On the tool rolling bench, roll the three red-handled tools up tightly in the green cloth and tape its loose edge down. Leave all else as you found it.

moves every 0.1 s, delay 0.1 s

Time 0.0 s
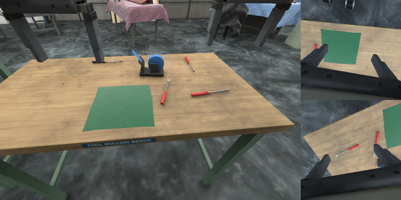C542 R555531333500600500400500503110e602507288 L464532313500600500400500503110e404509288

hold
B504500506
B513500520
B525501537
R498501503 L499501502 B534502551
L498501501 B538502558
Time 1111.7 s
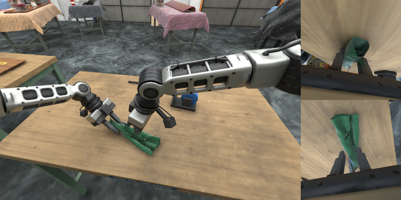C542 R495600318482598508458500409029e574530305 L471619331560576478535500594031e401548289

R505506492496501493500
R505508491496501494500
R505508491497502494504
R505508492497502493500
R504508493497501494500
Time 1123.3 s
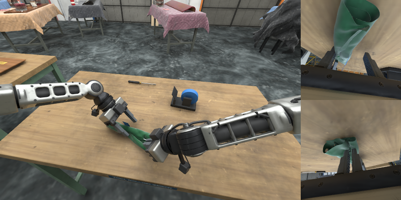C542 R501615312447576537443501418007e597547295 L484617330560577478535500594066e406547293

R500503499
hold
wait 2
R500501500
R500502500
R499503500500500500497
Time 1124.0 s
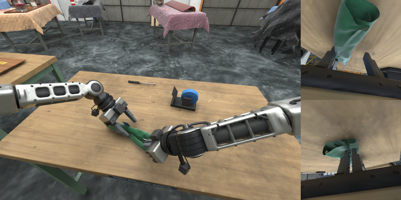C542 R501616312447576537443501418007e597548295 L484617330560577478535500594066e406547293

hold
R500502500500500500508
R500502500e499498501
R500502500
R500502501
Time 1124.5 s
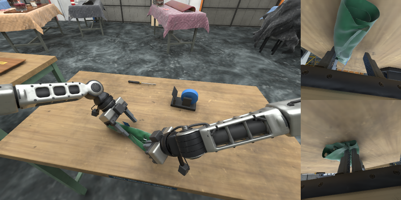C542 R500618312447576537443500418006e596548295 L484617330560577478535500594066e406547293

R501503500
hold
R500501500
hold
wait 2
R500500500498500498500
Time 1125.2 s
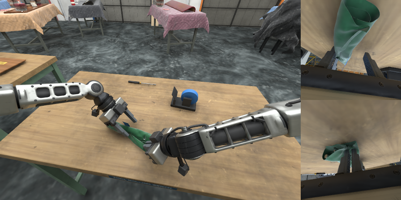C542 R500618312447576537443500418006e596549295 L484617330560577478535500594066e406547293

R500500500496500495500
R499501500495500494500
R499501500495500494500
R500501501496500493500
R500500501496500493500
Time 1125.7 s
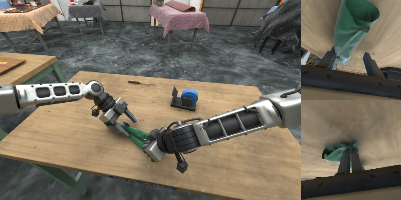C542 R500619312455584531443500418006e590543299 L484617330560577478535500594066e406547293

R500500500496500494500
R500501500495500494500
R501501500495500494500
R500500501496500494500e487488505
R500500501496500494500e486488505
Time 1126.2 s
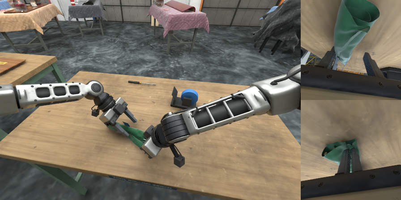C542 R501619312466591524443500418006e583537302 L484617330560577478535500594066e406547293

R500501500496500494500
R500501500497500496500
L500499500
hold
hold
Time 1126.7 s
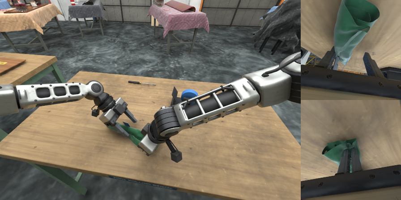C542 R500620313472594520443500418006e580534303 L484617330560577478535500594066e406547293

R500500500500500500497
hold
hold
hold
R501501501
hold
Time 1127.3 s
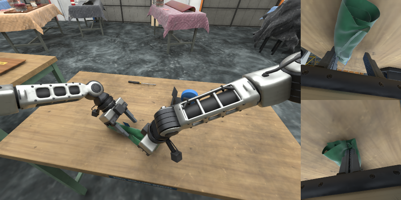C542 R501619313472594520443500418001e580534303 L484617330560577478535500594066e406547293

hold
R500501500
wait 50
R500499500
R500497500
R500496500
R499496500
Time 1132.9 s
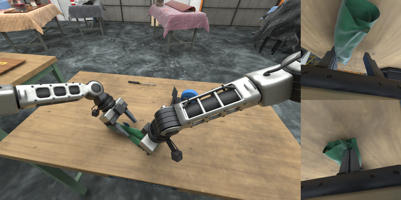C542 R501618313472594520443500418001e580534303 L484617330560577478535500594066e406547293

R499496500
R500496499
R500496500500499500500
R500496500500498500500
R500496500500498500500
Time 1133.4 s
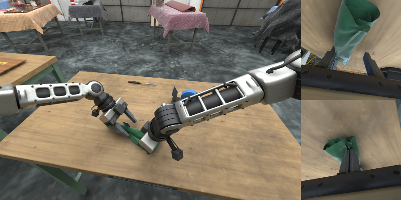C542 R501616312472594519444500417001e581532303 L484617330560577478535500594066e406547293

R499495500500498500500
R499495501500498500500
R500496501500498500500
R501496500500498500500
R500496500500498500500
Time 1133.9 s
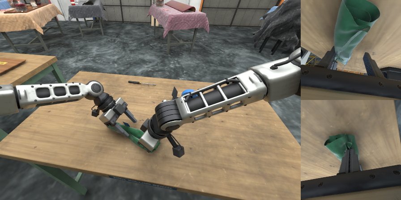C542 R500614313471594518447500415001e581530303 L484617330560577478535500594066e406547293

R500497500
hold
R500500500
hold
R500500500
R500499500500499500500 L499500499
R501497501500498500500 L499500497
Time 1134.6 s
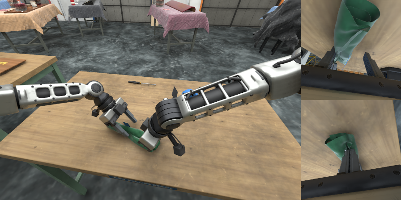C542 R500613313471594518449500414001e581530303 L484617330560577478535500594066e406547293

R501496502 L499500497
R500497502500499501500 L499500497
R500497502500498500500 L499500498
R501497502500498500500 L499500499
R501498502500498500500
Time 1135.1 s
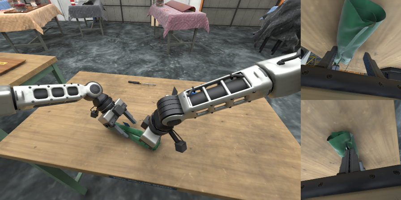C542 R501611314470594517451500413001e583528303 L484617329560577478535500594066e405547292

R501499503500497500500
R501499503500497500500
R501499504500497500500
R501499505500497500500
R502499505500497500500
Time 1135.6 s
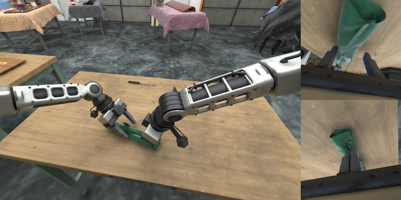C542 R501610316469594515456500410001e583528302 L484617329560577478535500594066e405547292

R502499506500497500500
R502499506500497500500
R502499506500496500500
R502499505500497500500
R501500503500498500500
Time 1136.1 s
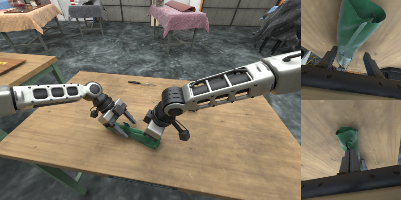C542 R502610319468594513462500408001e585528302 L484617329560577478535500594066e405547292

R500500501
hold
hold
L499500498500500500495
L498500496500500500491
L498500496
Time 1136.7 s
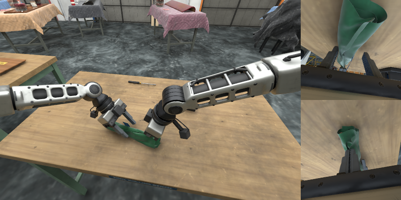C542 R502610319468594513463500407001e585528302 L483617328560577478535500594057e404547292

R500501500500499500500 L499500496500500500495
Re499497500 L499500496
R501500500 L498500496499500500495
L498500497
R500501500500499500500 L499499497500500500495
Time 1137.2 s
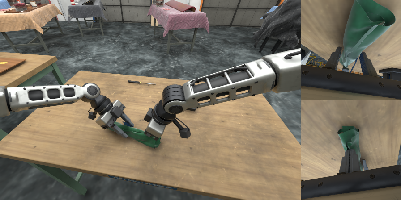C542 R503609319468594513464500407001e585526302 L483617326560576477535500594047e403547291

R500501501 L500500498
R500501501500499500500
R500501502500499500500
R501501502500499500500
R501501502500499500500
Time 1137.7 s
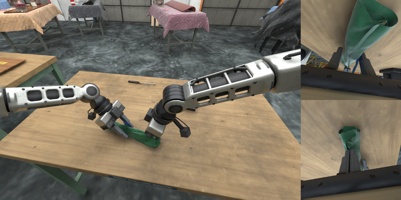C542 R503610320468594512466500406001e585527302 L483617325560577478535500594042e402547290

R501501502500499500500
R501501502500499500500
R501501503500499500500
R502501503500499500500
R502501503500499500500
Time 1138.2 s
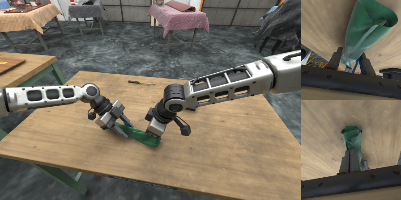C542 R503611321468594511468500405001e585528302 L483617325560577477535500594042e402547290

R502502504500499500500
R501502504500499500500
R501501502500499500500
hold
R500500500
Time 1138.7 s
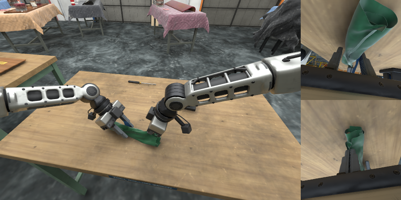C542 R504611323467594511469500405001e585528302 L483617325560577477535500594042e402547290

hold
L500499500500500500505
L498497502501500502500
L497495504502500504500
L497493504502500505500e502487504
L497491503502500506500
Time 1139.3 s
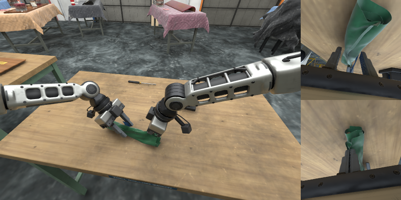C542 R504611323467594511469500405001e585528302 L482615327556580479535500594047e403544291

L498490502503500508500
L498490501504500510503
L498487501504500511500
L497486501504500511497
L497485501504500511500
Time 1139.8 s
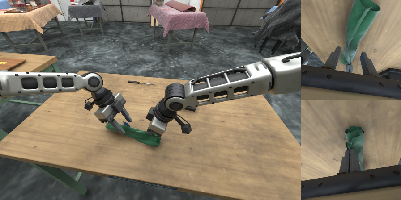C542 R504611323467594511469500405001e585529302 L480608327541590485534500594050e404535293

L497486501504500512500
L497488501504500512500
L497490501504500511500
L499492503504500509500e512485506
L501494506503500508500
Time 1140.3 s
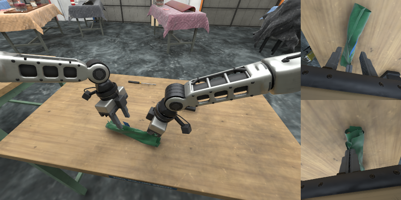C542 R504611323467594511469500405001e585528302 L479602328521597492534500594046e409525296

L502495509503500508503
L503496511503500508500
L504498511503501508495
L504499511503501507500
L503501511502500505500
